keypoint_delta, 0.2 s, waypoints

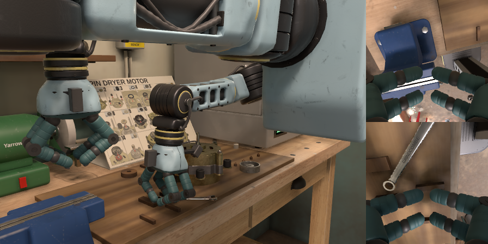R -40 294 635, -8 100 -6, 65 0 -76, 6, tips 19 -12 109, 19 11 108, -19 11 109, -19 -11 108. L -165 155 469, 0 100 0, 84 0 54, 10, tips 19 13 109, 19 -13 109, -19 -13 109, -19 13 109. Base. Camera 318, 0 18 98, 100 0 0

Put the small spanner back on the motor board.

R514486518508501520504501497t500496501i500505500m500505500r500495500 L500500500497500498504500503t500500500i500500500m500501499r500499500 B500500500
